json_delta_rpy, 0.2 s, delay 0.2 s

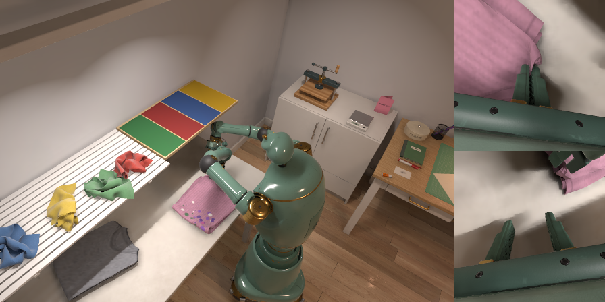R 605 -85 839, -12 46 -88, 0 88 47, 46. L 525 4 810, 22 18 -96, 42 -91 -7, 3. Base. Camera -200 1054 2302, 37 -61 -70, -81 -58 8

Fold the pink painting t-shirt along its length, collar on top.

{"left": {"position": {"x": -8.8, "y": 2.2, "z": 17.1}, "rotation": {"roll": -0.6, "pitch": -0.1, "yaw": 0.4}, "grip": 0.00}}
